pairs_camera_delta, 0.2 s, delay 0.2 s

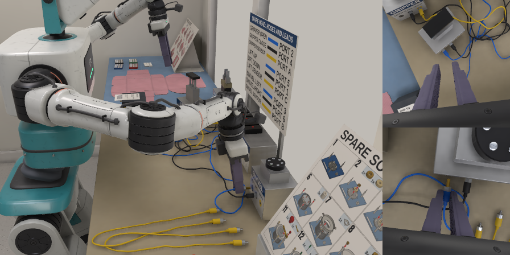R 134 168 1059, 16 88 44, 14 42 -89, 12. L -89 -255 1451, 18 90 41, -9 43 -90, 23. Base. Camera 1497, 1 -90 -43

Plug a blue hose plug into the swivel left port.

R: position x=+11 y=-1 z=+2 rotation rx=-0.1 ry=+0.2 rz=+0.5 grip=-12 | L: position x=+0 y=+0 z=+0 | base forward=+0 left=+0 turn_left=+0.0
